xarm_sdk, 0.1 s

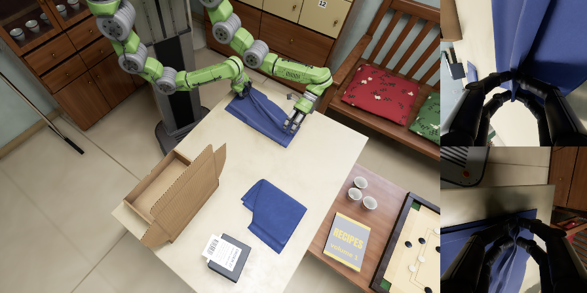R 272 251 30, -16 40 -90, -33 84 43, 1, tips 17 -2 146, 18 15 146, -18 11 147, -18 -7 146. L 582 299 35, 25 -68 -69, -24 65 -73, 0, tips 18 6 146, 18 -10 146, -18 -8 147, -18 9 146. Base. Camera 1013 -285 995, -46 24 -86, 49 87 -2
right.set_servo_cartesian([271.9, 251.3, 29.9, 154.3, -0.1, -158.3])
right.set_gripper_position(6)
right.move_thumb(17.4, -2.2, 146.0)
right.move_index(18.4, 14.6, 146.1)
right.move_middle(-18.4, 10.5, 146.6)
right.move_ring(-18.4, -6.7, 146.3)
left.set_servo_cartesian([581.5, 299.3, 35.3, -133.5, -0.2, -160.0])
left.set_gripper_position(0)
left.move_thumb(18.5, 5.9, 146.2)
left.move_index(18.4, -9.8, 146.3)
left.move_middle(-18.4, -7.7, 146.7)
left.move_ring(-18.4, 8.6, 145.9)
base.move(0.0, 0.0, 0.0)

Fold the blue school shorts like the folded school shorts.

right.set_servo_cartesian([271.4, 251.7, 28.4, 154.2, 0.0, -158.4])
right.set_gripper_position(0)
right.move_thumb(18.2, 23.9, 128.8)
right.move_index(18.4, -23.8, 122.3)
right.move_middle(-18.4, -28.3, 120.9)
right.move_ring(-18.4, 30.6, 119.9)
left.set_servo_cartesian([581.3, 299.7, 34.7, -133.5, -0.1, -160.0])
left.set_gripper_position(2)
left.move_thumb(18.3, -20.9, 129.0)
left.move_index(18.4, 28.2, 120.5)
left.move_middle(-18.4, 30.3, 119.9)
left.move_ring(-18.4, -28.8, 120.5)
base.move(0.0, 0.1, 0.0)
